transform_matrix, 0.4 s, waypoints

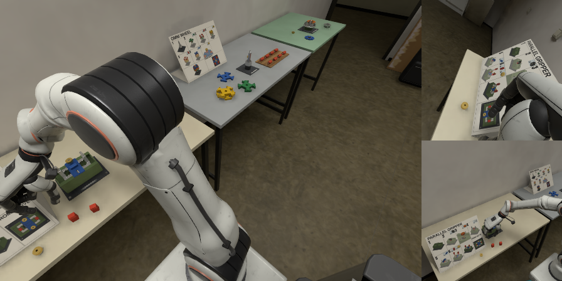R 559 247 163, 1 2 -100, 30 95 3, 22, tips 21 36 177, 22 97 178, 9 62 105, -14 57 93, -30 55 84. Base. Camera -6 98 756, 45 -50 -74, -74 -67 0
matrix: -0.954 0.299 0.013 0.559 0.299 0.954 0.025 0.247 -0.005 0.028 -1.000 0.163; gripper: 0.022; thumb: 0.021 0.036 0.177; index: 0.022 0.097 0.178; middle: 0.009 0.062 0.105; ring: -0.014 0.057 0.093; little: -0.030 0.055 0.084
base: 0.000 0.000 0.000

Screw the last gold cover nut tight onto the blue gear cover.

matrix: -0.984 -0.176 -0.005 0.554 -0.176 0.984 0.033 0.319 0.000 0.033 -0.999 0.109; gripper: 0.023; thumb: 0.021 0.036 0.176; index: 0.021 0.097 0.178; middle: 0.008 0.062 0.104; ring: -0.014 0.058 0.093; little: -0.031 0.056 0.084
